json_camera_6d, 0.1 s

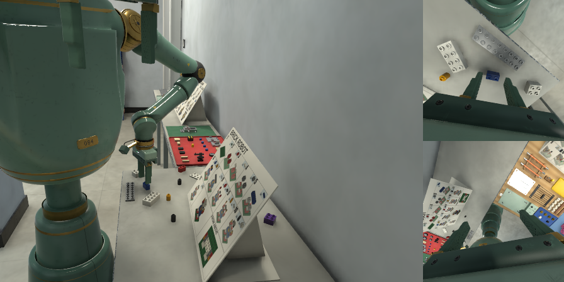R -131 -117 414, -6 94 34, -55 26 -79, 110. L -248 135 1113, -6 94 34, -59 -31 74, 48. Base. Camera 567, 6 -94 -34
{"right": {"position": [-0.131, -0.117, 0.414], "rotation": [0.830, 0.236, -0.506, -0.555, 0.256, -0.792], "gripper": 0.110}, "left": {"position": [-0.248, 0.135, 1.113], "rotation": [-0.803, 0.156, -0.575, -0.593, -0.308, 0.744], "gripper": 0.048}, "base": [0.000, 0.000, 0.000]}

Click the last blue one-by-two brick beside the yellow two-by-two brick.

{"right": {"position": [-0.131, -0.117, 0.414], "rotation": [0.830, 0.236, -0.506, -0.555, 0.255, -0.792], "gripper": 0.110}, "left": {"position": [-0.247, 0.155, 1.121], "rotation": [-0.804, 0.156, -0.574, -0.592, -0.307, 0.745], "gripper": 0.048}, "base": [0.000, 0.000, 0.000]}
